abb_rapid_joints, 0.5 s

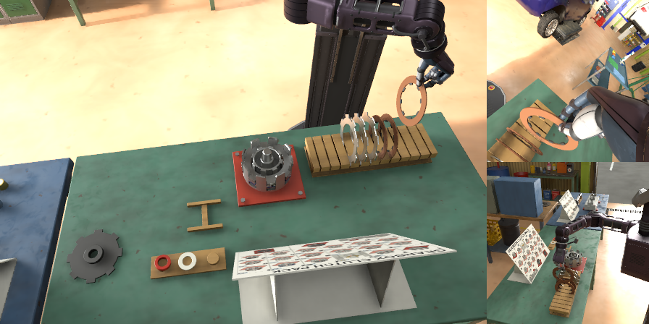R joints 90 5 -88 87 103 -67 -30, 417 150 289, 5 -15 -99, -31 94 -16, 0, tips 12 33 104, 21 44 105, 4 44 105, -9 35 48, -18 34 43. Torso joints 799. Base. Camera 1153 -117 912, -56 -17 -81, -20 98 -6
MoveAbsJ [90.1,5.5,-88.0,86.6,103.2,-67.4,-29.7], vmax, fine, tool0;
g_MoveTo 0.0;
Set_thumb [12.1,33.5,104.2];
Set_index [20.5,43.8,105.0];
Set_middle [4.0,43.9,105.3];
Set_ring [-8.7,34.6,47.6];
Set_little [-18.1,34.2,43.4];
Set_torso [798.6];
Set_base [0.0,0.0,0.0];

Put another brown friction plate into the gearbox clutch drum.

MoveAbsJ [103.0,6.6,-98.5,87.4,113.1,-72.5,-44.1], vmax, fine, tool0;
Set_thumb [15.1,53.0,95.4];
Set_index [18.0,34.7,101.3];
Set_middle [4.1,35.0,100.5];
Set_ring [-8.9,34.7,47.3];
Set_little [-17.8,34.2,43.4];
Set_torso [802.7];
Set_base [0.1,-0.1,0.0];
